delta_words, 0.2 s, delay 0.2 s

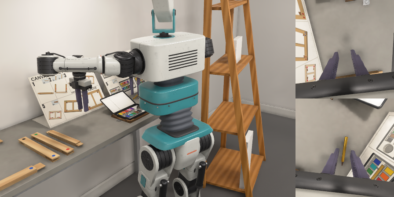R -108 716 1998, 0 100 0, -95 0 31, 35. L -370 638 1568, 0 100 0, 76 0 -65, 38. Base. Camera 745, -1 35 93, 100 4 0

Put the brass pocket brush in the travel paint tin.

R right 1 down 14 near 1 close 11 B500500500
